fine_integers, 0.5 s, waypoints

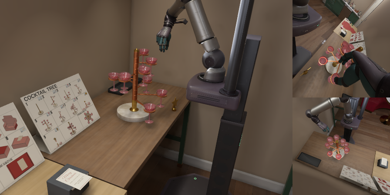R 403 -187 406, 0 1 -100, 3 100 1, 51, tips 15 14 125, 24 79 126, 7 80 125, -10 40 66, -22 39 59. Base. Camera -151 1326 775, 37 -84 -41, -90 -42 6
40271,-18672,40615,490,31384,137,5070,1484,1383,12471,2391,7931,12570,671,7975,12532,-1011,4038,6570,-2159,3934,5923,0,0,0

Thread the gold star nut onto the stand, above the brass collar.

33481,-20160,28587,-9368,30025,156,5081,1494,1349,12473,2393,7981,12582,673,7965,12533,-1011,4041,6584,-2145,3933,5926,2,9,5
